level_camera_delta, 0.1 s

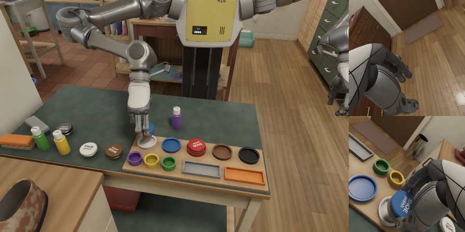R -95 493 553, 0 100 -2, -5 -2 -100, 49, tips 13 18 134, 26 84 135, 7 83 136, -11 47 61. L 553 454 615, 0 100 0, -6 0 100, 42, tips 14 -21 134, 25 -80 135, 7 -80 135, -12 -81 131. Base. Camera 1376, 0 63 78, 100 0 0

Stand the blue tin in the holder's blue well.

R538502490499495500485t499517497i499493499m500490498r500500500 L500500500500500500501t500500500i500501500m500500500r500499500
